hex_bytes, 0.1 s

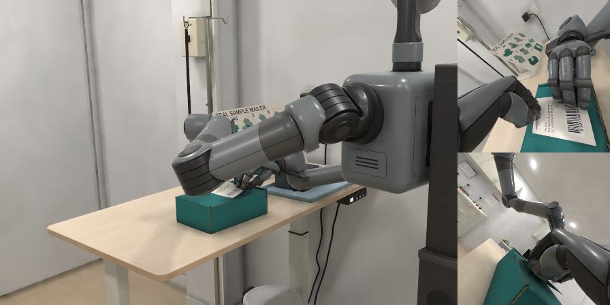R 33 411 1443, -68 61 -40, -41 -77 -49, 0, tips 17 43 122, 24 55 124, 6 55 125, -13 54 120. L -47 396 1484, 3 99 11, -19 12 -97, 0, tips 16 -40 123, 24 -52 124, 6 -50 124, -13 -52 121. Base. Camera 1392, -1 21 98, 100 3 0

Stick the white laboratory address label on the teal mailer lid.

800800800800800800FFF800800800800800800800800800800800800803807820800800800FFF800800800800800800800800800800800800800800800
